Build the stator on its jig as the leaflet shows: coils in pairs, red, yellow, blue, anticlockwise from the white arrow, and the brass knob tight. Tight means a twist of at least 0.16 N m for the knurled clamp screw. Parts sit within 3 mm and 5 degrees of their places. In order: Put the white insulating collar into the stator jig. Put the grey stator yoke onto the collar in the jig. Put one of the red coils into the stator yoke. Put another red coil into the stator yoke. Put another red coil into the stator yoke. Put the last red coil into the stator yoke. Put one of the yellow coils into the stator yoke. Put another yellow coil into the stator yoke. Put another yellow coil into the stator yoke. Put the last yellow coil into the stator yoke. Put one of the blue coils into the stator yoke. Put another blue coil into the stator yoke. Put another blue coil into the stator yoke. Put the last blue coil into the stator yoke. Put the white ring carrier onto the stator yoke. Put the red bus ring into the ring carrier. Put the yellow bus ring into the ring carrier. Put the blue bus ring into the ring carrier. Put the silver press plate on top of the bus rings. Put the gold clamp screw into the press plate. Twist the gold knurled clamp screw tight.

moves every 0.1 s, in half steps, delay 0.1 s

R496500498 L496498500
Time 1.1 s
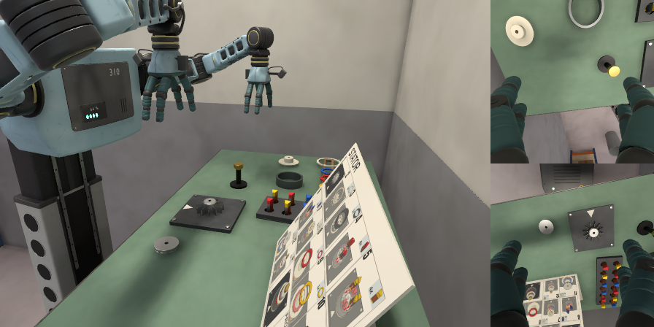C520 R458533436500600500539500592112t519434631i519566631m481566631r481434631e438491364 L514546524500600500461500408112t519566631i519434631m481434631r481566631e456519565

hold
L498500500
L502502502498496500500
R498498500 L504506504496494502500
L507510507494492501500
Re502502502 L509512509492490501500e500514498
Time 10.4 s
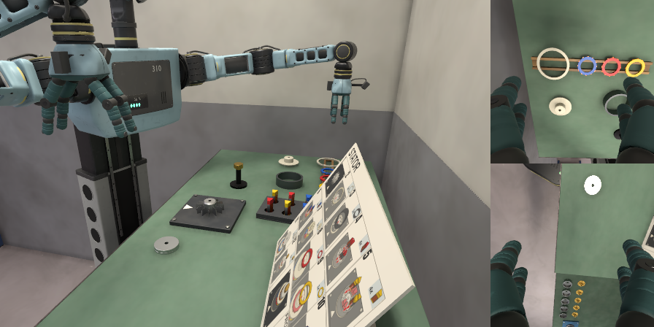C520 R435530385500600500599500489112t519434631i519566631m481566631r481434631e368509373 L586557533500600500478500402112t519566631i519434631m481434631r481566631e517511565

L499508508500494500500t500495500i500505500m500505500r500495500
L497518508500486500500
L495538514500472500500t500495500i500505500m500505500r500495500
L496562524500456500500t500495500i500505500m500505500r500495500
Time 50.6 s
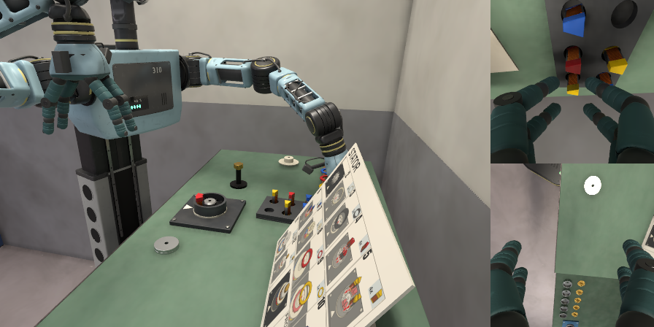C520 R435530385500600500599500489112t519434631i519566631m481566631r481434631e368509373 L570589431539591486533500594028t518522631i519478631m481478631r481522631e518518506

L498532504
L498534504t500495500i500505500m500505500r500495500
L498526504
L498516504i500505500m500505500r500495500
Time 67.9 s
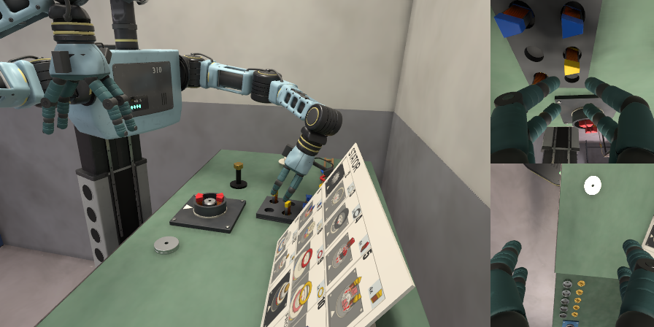C520 R435530385500600500599500489112t519434631i519566631m481566631r481434631e368509373 L527589445461591513468500405027t518522631i519478631m481478631r481522631e518527507

L500522504
L500530502498500498500
L500532502t500495500i500506500m500505500r500495500
L500526502
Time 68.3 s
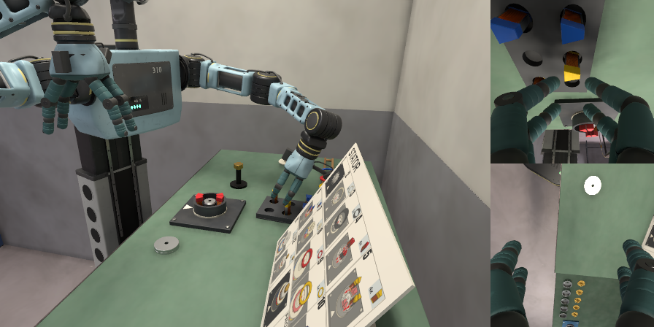C520 R435530385500600500599500489112t519434631i519566631m481566631r481434631e368509373 L528592445461591513468500405027t518522631i519478631m481478631r481522631e517528507

Lr500495500
Lt500495500i500505500m500505500r500495500
Lt500499500i500502499m500501500r500499500
Lt500494498i500511496m500509497r500491497
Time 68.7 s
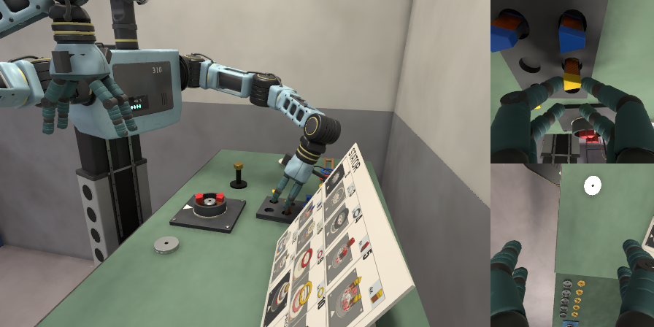C520 R435530385500600500599500489112t519434631i519566631m481566631r481434631e368509373 L528595445462592513468500405017t518516631i519484632m481484631r481516631e517530507

Lt501489495i500520491m500517492r500483492
Lt501485493i500525488m500521489r500478489
Li500523489m500516492r500484492
L498496504t500485494i500525488m500513494r500487494
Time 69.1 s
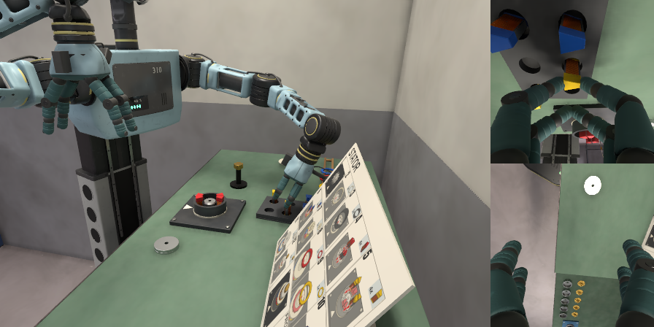C520 R435530385500600500599500489112t519434631i519566631m481566631r481434631e368509373 L528595445462592513468500405013t519515630i519485631m481494627r481506627e517530507

L498484504
L498468504
L498440502
L496420504500504500500e508460505
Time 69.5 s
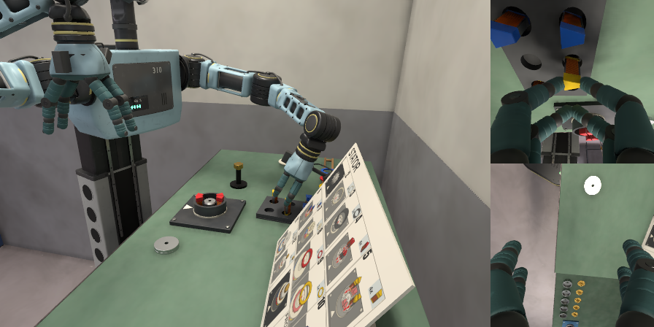C520 R435530385500600500599500489112t519434631i519566631m481566631r481434631e368509373 L528592445462592513468500405013t519515630i519485631m481494627r481505627e518529508

L488418505500524500500
L473428508502548500500
L457450508502576500500
L447468510502598500500
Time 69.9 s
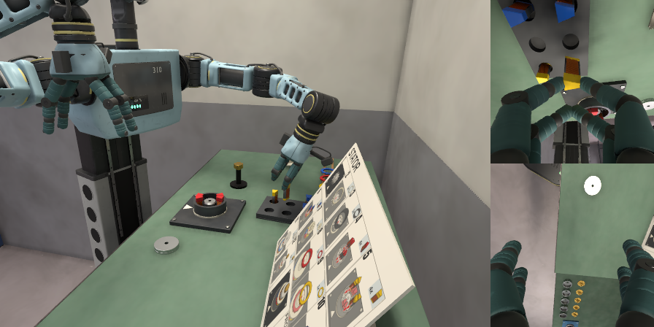C520 R435530385500600500599500489112t519434631i519566631m481566631r481434631e368509373 L525581446465592518454500411013t519515630i519485631m481494627r481505627e519523508

L441484511500614500500e488482473
L439492511500620502500e488482475
L441494509502622500500e486470473
L439496507502622500500e486464475
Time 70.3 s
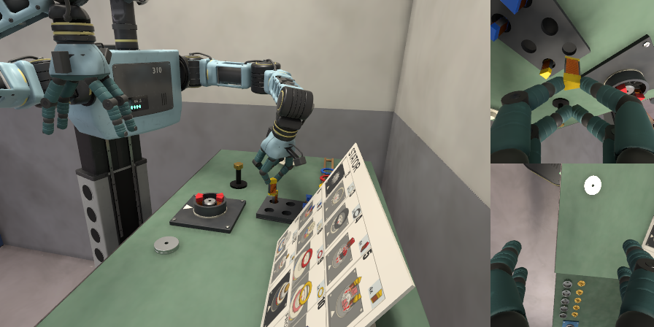C520 R435530385500600500599500489112t519434631i519566631m481566631r481434631e368510373 L518578447479592533416500446013t519515630i519485631m481494627r481505627e517520505

L441496505502622500500e488468479
L439498505502622500500e489472483
L442498503502622502500e491480485
L442498501502622500500e493476491
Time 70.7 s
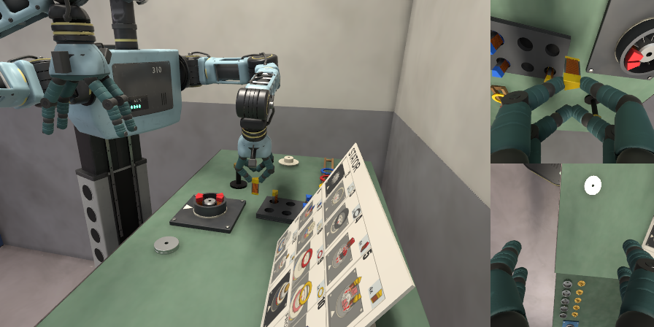C520 R435530385500600500599500489112t519434631i519566631m481566631r481434631e368509373 L508577448508592539402501518013t519515630i519485631m481494627r481505627e515515501

L440498499502622500500e493476491
L438498497500622500500i501525488
L436498495502622500500i501525488
L434498492500622502500i501525488
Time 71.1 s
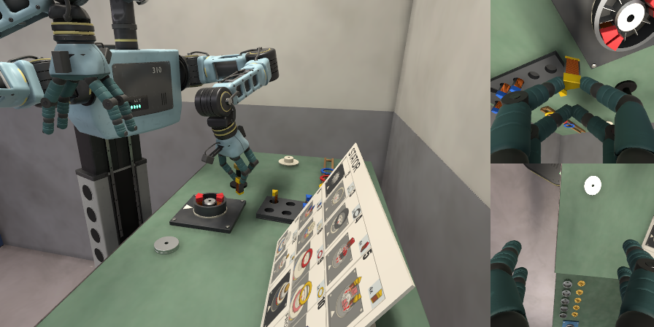C520 R435530385500600500599500489112t519434631i519566631m481566631r481434631e368509373 L499577447532591526435501576013t519515630i519485631m481494627r481505627e514511500

L432498492502622502500i502525488
L432498492500622500500i502525488e501480508
L430498492500622500500i502525488e503486510
L428498494500622500500i502525488e507494515
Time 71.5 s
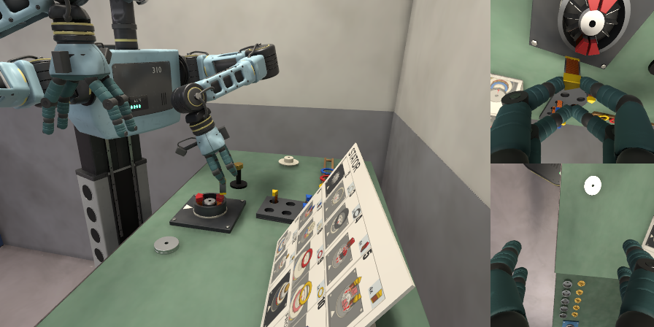C520 R435530385500600500599500489112t519434631i519566631m481566631r481434631e368509373 L490577445541591505488500599013t519515630i519485631m481494627r481505627e514509500

L430502494502616500500i502525488
L434508494500606500500i502525488
L448514498500582500500i502525488
L464518499500556502500i502525488
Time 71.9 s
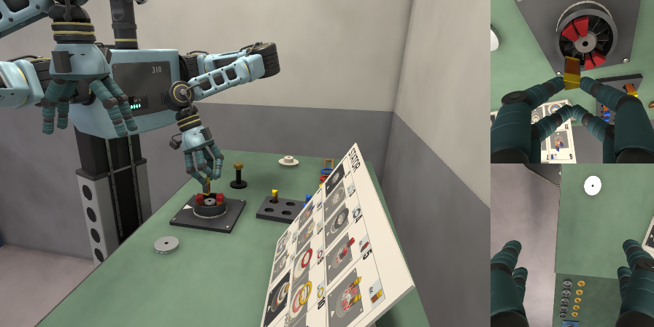C520 R435530385500600500599500489112t519434631i519566631m481566631r481434631e368509373 L478578442535591477555500583013t519515630i519485631m481494627r481505627e515508502

L480516500i502525487
Li502525487
Li502525487
L498500504500502500500i502525487
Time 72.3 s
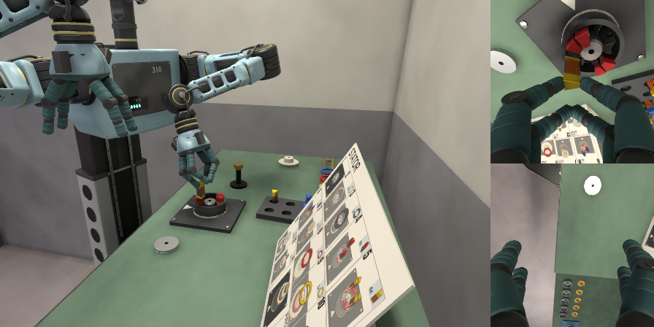C520 R435530385500600500599500489112t519434631i519566631m481566631r481434631e368509373 L475580442529591472569500572013t519515630i519485631m481494627r481505627e516509503

Li502525487
Li502525487
L500500504i502525487
L500508502i503525487
L500518502500502500500i503525487
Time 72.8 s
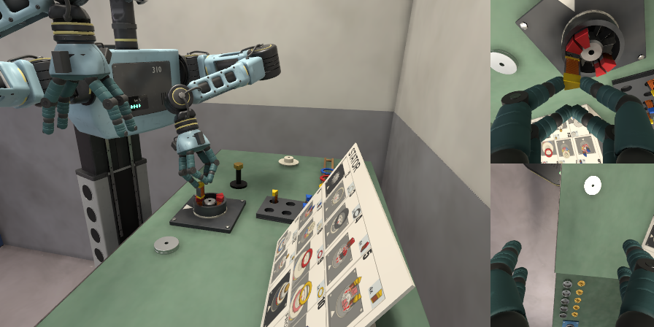C520 R435530385500600500599500489112t519434631i519566631m481566631r481434631e368509373 L475581442529591471570500572013t519515630i519485631m481494627r481505627e516509503

L500530502i503525487
L500538502500504500500i503525487
L500542502500504500500i503525487
L500544504500504500500i503525487
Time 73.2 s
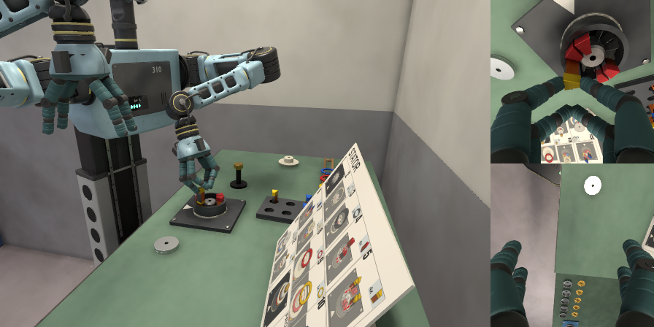C520 R435530385500600500599500489112t519434631i519566631m481566631r481434631e368509373 L475585442529591471571500571013t519515630i519485631m481494627r481505627e516511503

L500540504500504500500i503525487
L500534504i503525487
Li503525487
Li503525487
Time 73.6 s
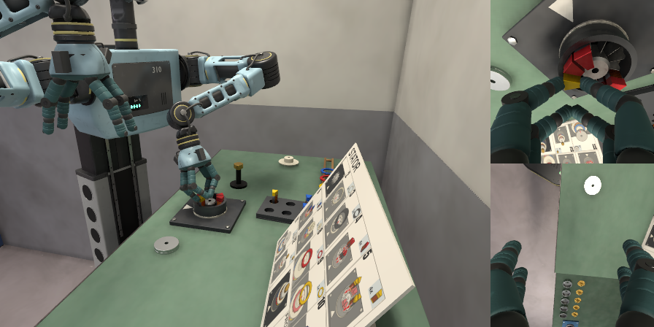C520 R435530385500600500599500489112t519434631i519566631m481566631r481434631e368509373 L475592442529591471572500569013t519515630i519485631m481494627r481505627e516514502

L500504502i503525487
Li503525487
Li503525487
Lt499486494i503525487
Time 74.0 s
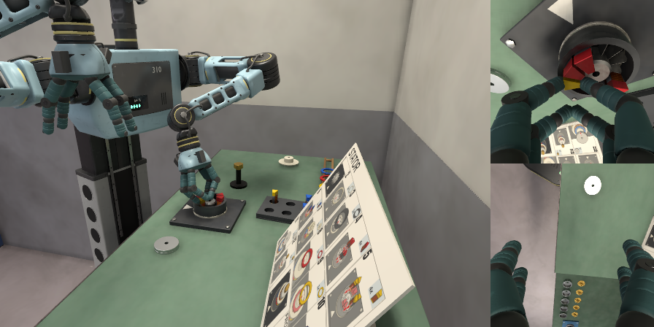C520 R435530385500600500599500489112t519434631i519566631m481566631r481434631e368509373 L475593442528591471572500569013t519515630i519485631m481494627r481505627e516515502

Lt499489496i503519491m500509495r500490495
Lt500496499i501507498m500503499r500497499
L498496504t501501500i500499500m500499500r500501500
Lt501503500i500497500m500497500r500503500
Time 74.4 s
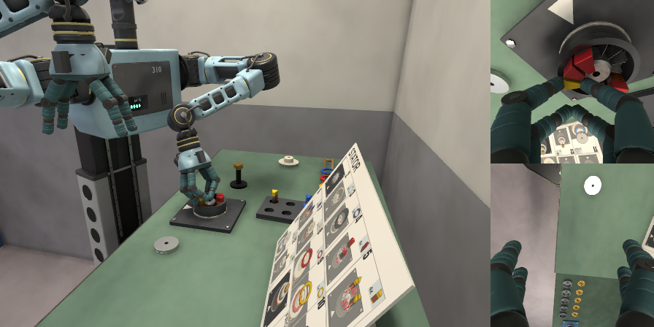C520 R435530385500600500599500489112t519434631i519566631m481566631r481434631e368509373 L475593442528591471572500569014t518515630i519485631m481494628r481506628e516515502

Lt500505500i500496500m500496500r500505500
L500498502
Lt500502500
Li500498500m500493502r500507502
Lm500492502r500508502
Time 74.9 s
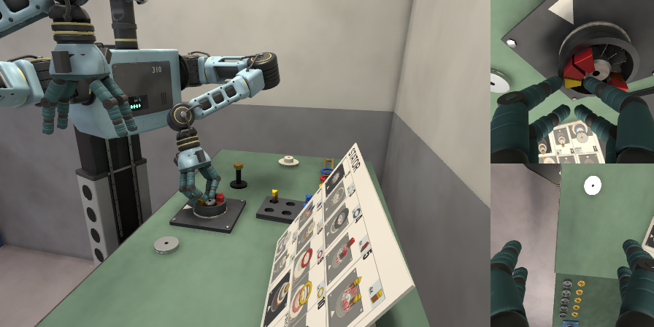C520 R435530385500600500599500489112t519434631i519566631m481566631r481434631e368509373 L475592442528591471572500569023t519520631i519481631m481490628r481511628e516515502

L500498504m500491503r500508503
L500486504t500501501r500506502
L504472504500494500500t500502500i500498499m500495501r500505501e503480506
L515460509500474500500i500498500e498476502
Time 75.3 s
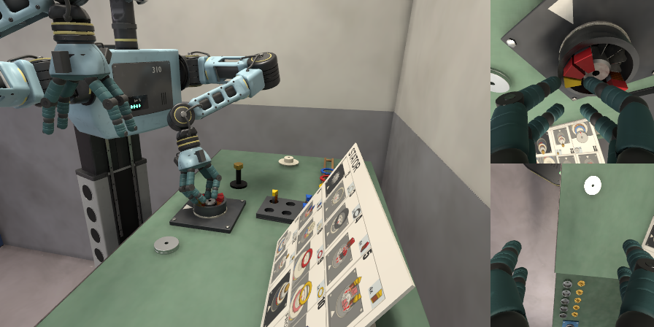C520 R435530385500600500599500489112t519434631i519566631m481566631r481434631e368509373 L475592442528591471572500569025t519520631i519480631m481482630r481519631e516515502

L529454514500448500500t500501500
L544464522500418500500
L554476527500398500500
L560490531500384500500
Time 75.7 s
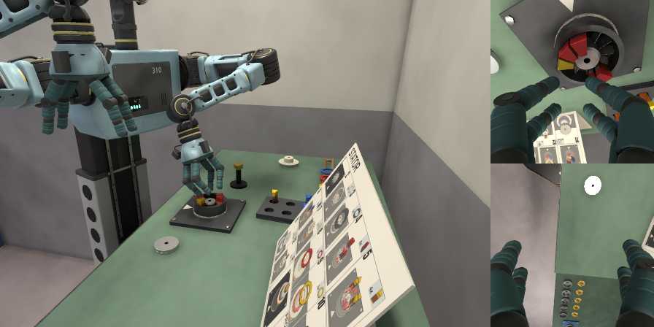C520 R435530385500600500599500489112t519434631i519566631m481566631r481434631e368509373 L479586443534591478555500584028t519522631i519478631m481479631r481522631e516512503

L561496533500380498500e498516496
Re500498500 L559500535500378498500
L557500535500378498500
L555500535500376498500
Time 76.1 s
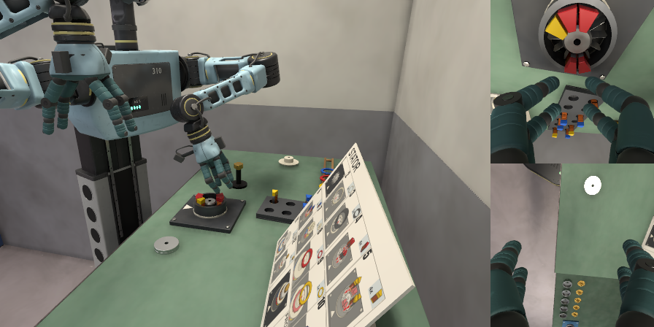C520 R435530385500600500599500489112t519434631i519566631m481566631r481434631e368510373 L488585449540592502494500600028t519522631i519478631m481478631r481522631e516514502

L553500535500376498500
Re498500500 L553500533500378498500e509510517
L552500530500378498500e508500519
L550500528500378500500e512502525
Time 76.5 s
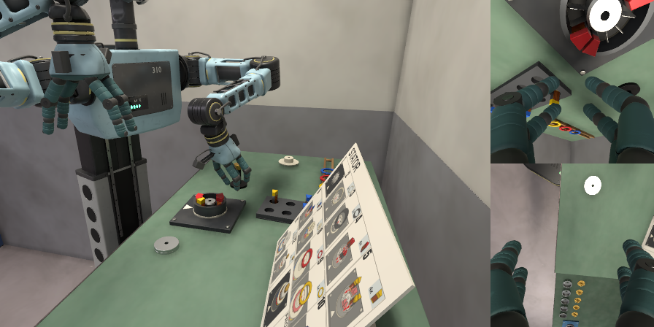C520 R435530385500600500599500489112t519434631i519566631m481566631r481434631e368509373 L497585454530592527433500574028t519522631i519478631m481478631r481522631e517517504

L548500526500378500500e515508531
L548500526500378500500e515516535
L548502524500378500500e516516544
L550502522500378498500e516514548
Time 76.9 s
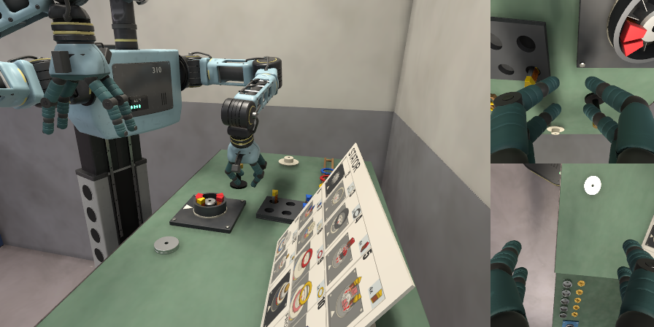C520 R435530385500600500599500489112t519434631i519566631m481566631r481434631e368509373 L504585458506591540401500516028t519522631i519478631m481478631r481522631e519518509

L550502520500378500500e516512550
L551500518500376500500
L551500516500378500500
L549504514500384500500
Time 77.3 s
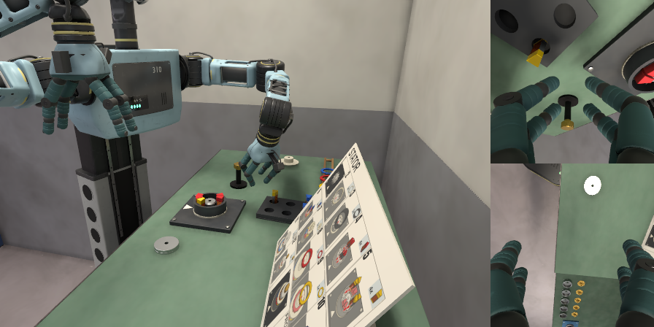C520 R435530385500600500599500489112t519434631i519566631m481566631r481434631e368509373 L511585461483591537409500459028t519522631i519478631m481478631r481522631e522520517

L545510514500394500500
L535518511500418500500
L523520508500444500500
L512516505500470500500
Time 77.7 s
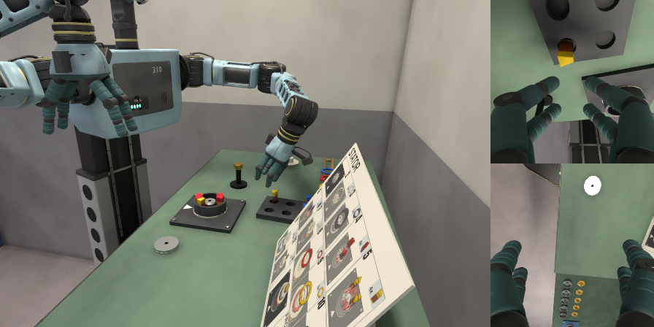C520 R435530385500600500599500489112t519434631i519566631m481566631r481434631e367509373 L519587462464591518455500411028t519522631i519478631m481478631r481522631e524522527

L506510503
hold
hold
hold
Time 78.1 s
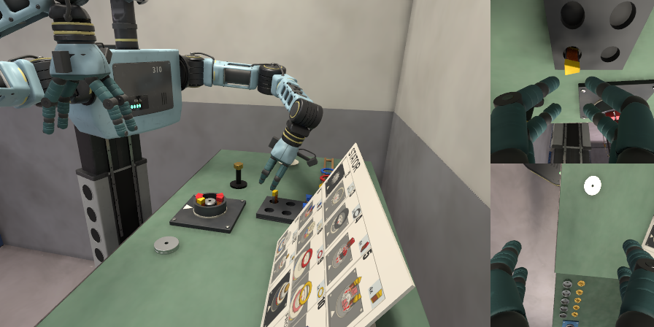C520 R435530385500600500599500489112t519434631i519566631m481566631r481434631e368509373 L520589463461591513467500406028t519522631i519478631m481478631r481522631e524524529

hold
L498510502
L500522502500498500500
L500530502
L500532502t500495500i500506500m500504501r500496500
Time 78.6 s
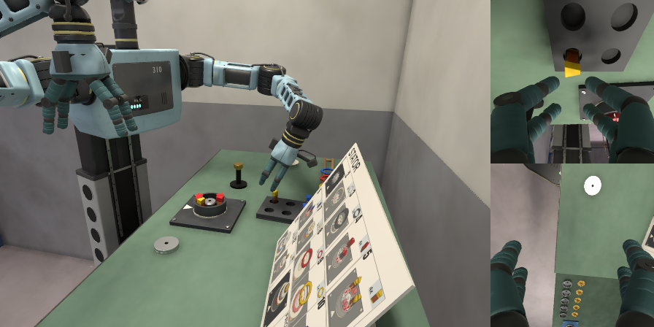C520 R435530385500600500599500489112t519434631i519566631m481566631r481434631e368509373 L520590463461591513467500405028t519522631i519478631m481478631r481522631e524524529

L498524502
L498516502t500495500r500496500
Lt500495500i500505500m500505500r500496500
Lm500505500r500496500
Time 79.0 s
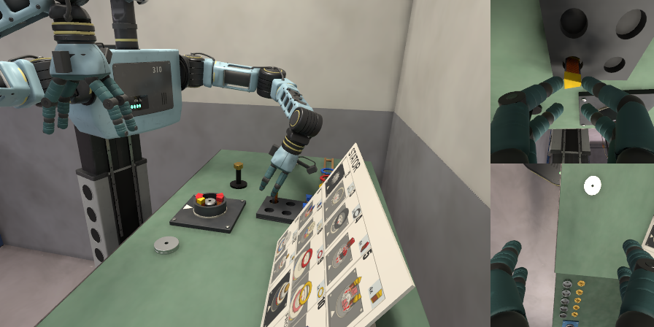C520 R435530385500600500599500489112t519434631i519566631m481566631r481434631e368509373 L520595463461591513468500405019t519517631i519483631m481482631r481519631e523526528

Lt500499500i500502499m500502499r500499500
Lt500494497i500511495m500509496r500492497
Lt500489495i500519491m500516492r500484493
Lt500486494i500523490m500520491r500481491
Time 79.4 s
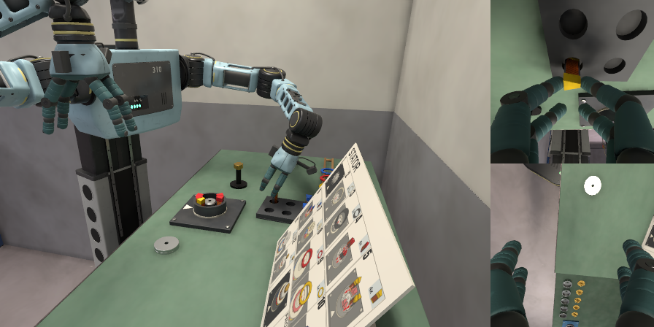C520 R435530385500600500599500489112t519434631i519566631m481566631r481434631e368509373 L520595463461591513468500405016t519516631i519483632m481485631r481516631e523527528

L500496502t500485494i500523489m500516492r500484492e500494498
L500482502t500484494i500524489e502486498
L500464502
L498438502t500485494r500488494
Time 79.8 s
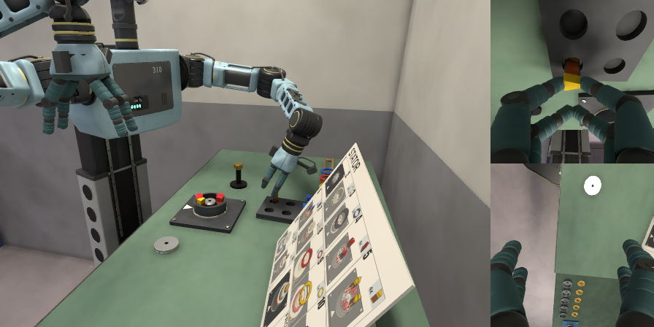C520 R435530385500600500599500489112t519434631i519566631m481566631r481434631e368509373 L520595463461591513468500405013t519515630i519485631m481495627r481507627e523526528

L496418502500506500500
L484416499500528500500
L470430495500554500500
L457452490500584500500
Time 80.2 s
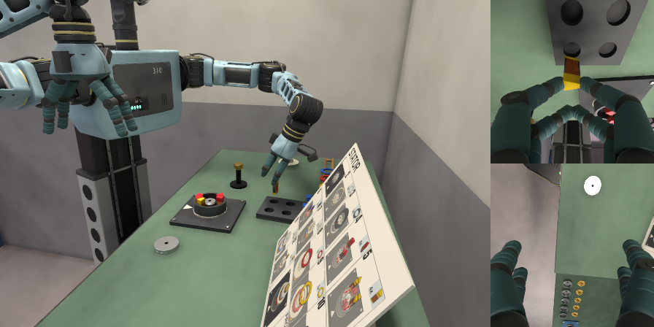C520 R435530385500600500599500489112t519434631i519566631m481566631r481434631e368509373 L520584463462591514465500407013t519514630i519485631m481495627r481507627e524521529

L447472485502606500500e488480431
L441484483502620500500e484482424
L439492483502626500500e481482422
L439496481500626500500e480482432
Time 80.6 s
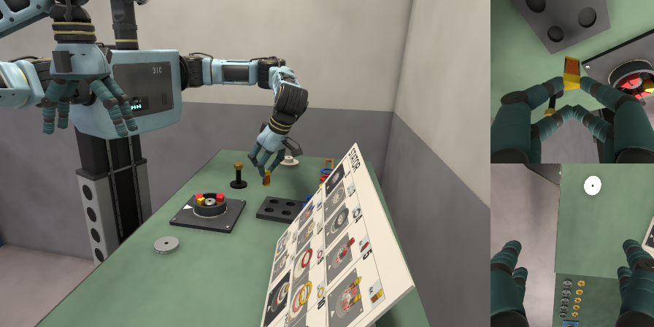C520 R435530385500600500599500489112t519434631i519566631m481566631r481434631e368509373 L514578461472592528429500430013t519514630i519485631m481495627r481507627e522518520

L440496479500626500500e476470432
L440498477500626500500e473464436
L442498475500628500500e473468441
L442498473500628500500e474476450
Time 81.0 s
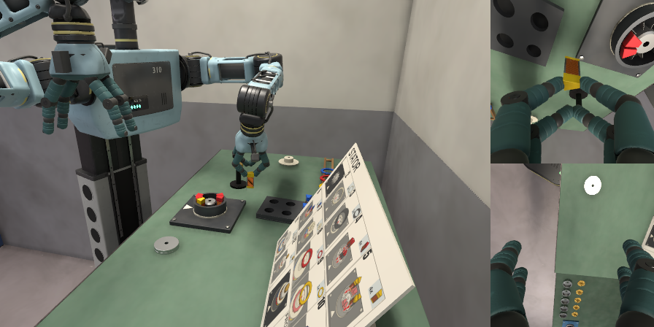C520 R435530385500600500599500489112t519434631i519566631m481566631r481434631e368509373 L504578457500591540400500500013t519514630i519485631m481495627r481507627e519514509

L440498471500628500500e476480456
L438496469500626500500e477480462
L436496469500626502500e479484466
L437496467500626500500e480482472
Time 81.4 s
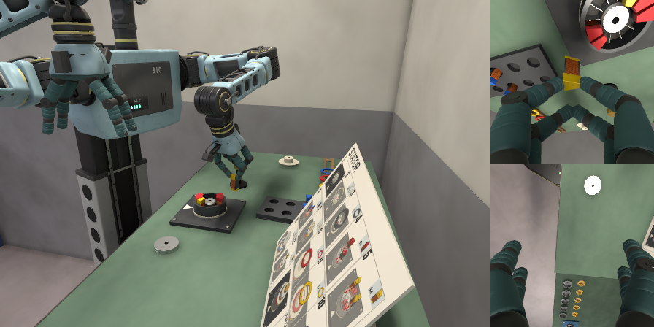C520 R435530385500600500599500489112t519434631i519566631m481566631r481434631e368509373 L495577452527591531424500565013t519514630i519485631m481495627r481507627e515510502

L435498466500626500500e484482479
L437502467500622500500e485486483
L440508469500612500500e489490487
L452514476500586502500
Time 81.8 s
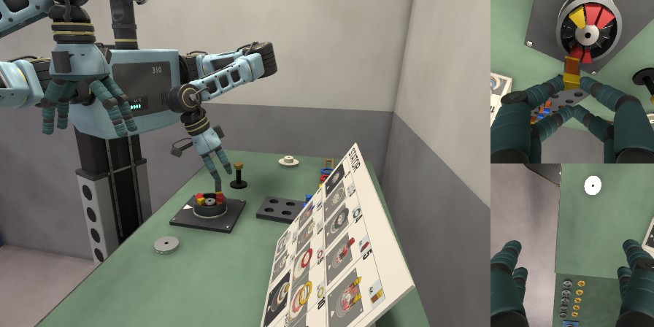C520 R435530385500600500599500489112t519434631i519566631m481566631r481434631e368509373 L486577446540591507482500598013t519514630i519485631m481495627r481507627e512507498

L467520485500558502500
L480516494500532502500
L490510499500516500500
hold
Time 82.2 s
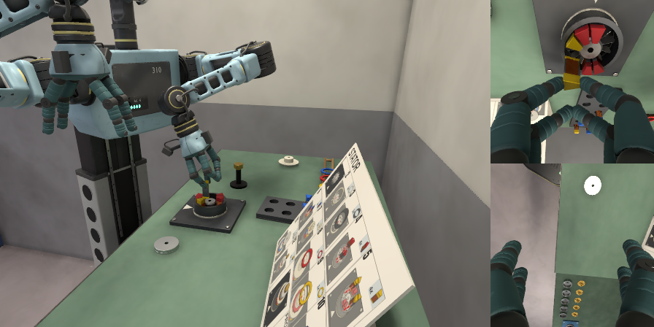C520 R435530385500600500599500489112t519434631i519566631m481566631r481434631e368509373 L480580442540591491521500598013t519514630i519485631m481495627r481507627e511507496

hold
hold
L500508502
L500518502
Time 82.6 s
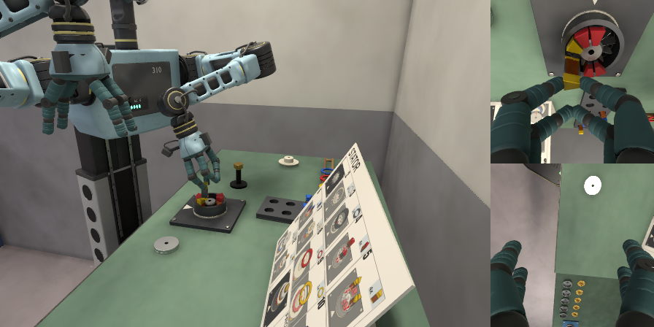C520 R435530385500600500599500489112t519434631i519566631m481566631r481434631e368509373 L479580442540591490524500597013t519514630i519485631m481495627r481507627e511507496

L500530502
L500538504500502500500
L500544504
L500544504
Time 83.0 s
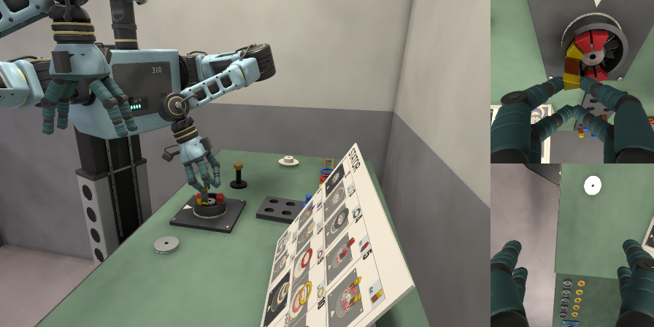C520 R435530385500600500599500489112t519434631i519566631m481566631r481434631e368509373 L479584441540591490524500597013t519514630i519485631m481495627r481507627e511509495

L498540504
L498534504
L498522504
L500512502
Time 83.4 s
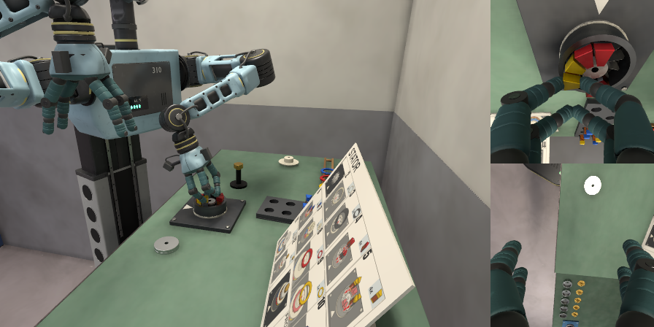C520 R435530385500600500599500489112t519434631i519566631m481566631r481434631e368509373 L479591442540591490525499597013t519514630i519485631m481495627r481507627e511513494

hold
hold
hold
Lt500489496i500519492m500509496r500490496
L500498502t500496499i500507498m500503499r500497499
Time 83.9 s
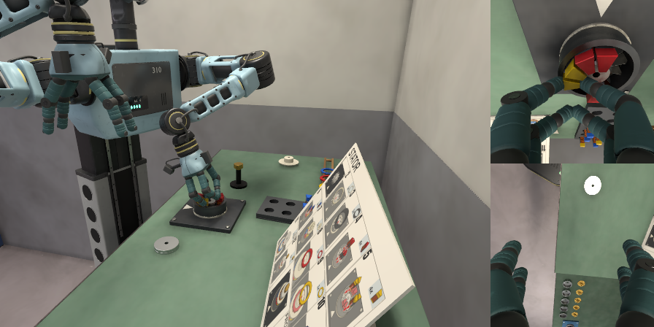C520 R435530385500600500599500489112t519434631i519566631m481566631r481434631e368509373 L479593442540591490525500597013t519514630i519485631m481495627r481507627e510514494

Lt500501500i500499500m500499500r500501500
Lt500503500i500497500m500497500r500503500
Lt500505500i500495500m500495500r500505500
L498498504m500496500
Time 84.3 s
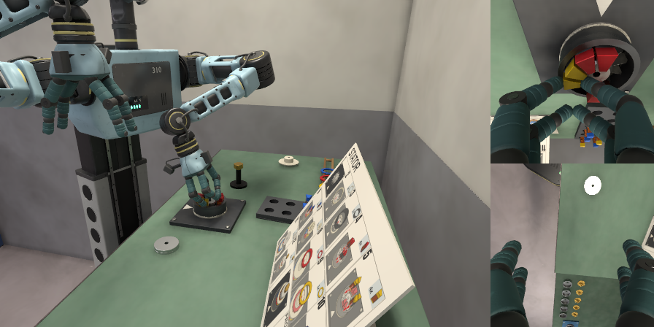C520 R435530385500600500599500489112t519434631i519566631m481566631r481434631e368509373 L479593441540591490525500597018t519517631i519483631m481493627r481509628e510514494

Li500498500
Li500499500m500493502r500505502
L500496502m500492503r500507503
L502486502i500499500m500491503r500507503
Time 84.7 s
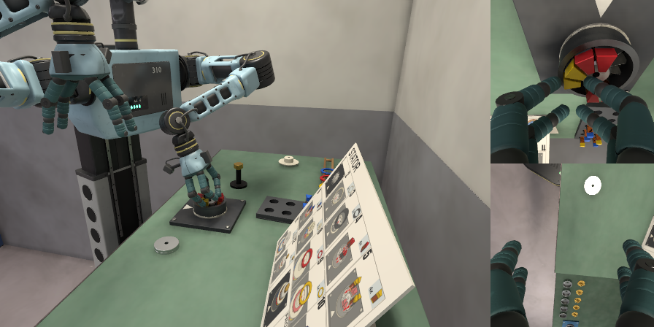C520 R435530385500600500599500489112t519434631i519566631m481566631r481434631e368509373 L479593442540591490525500597024t519520631i519480631m481488628r481513628e510514494

L508472503t500502500i500498500m500493502r500507502
L532460505m500495501
L564454505
L606462507500498500500m500498501e536470567
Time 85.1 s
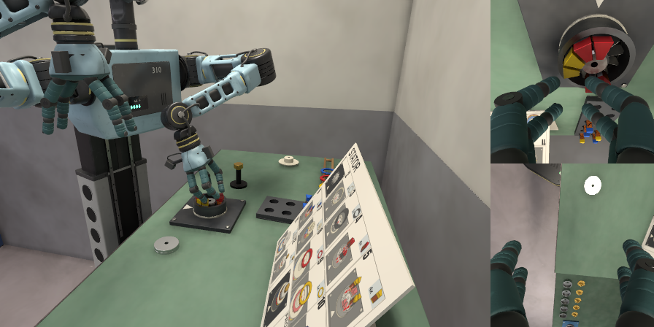C520 R435530385500600500599500489112t519434631i519566631m481566631r481434631e368509373 L481588442539591490525500597028t519522631i519478631m481480631r481521631e511512495

L638476508500496500500r500501500e539476580
L658488507e537482583
L668496508498496500500
L670498508498496500500
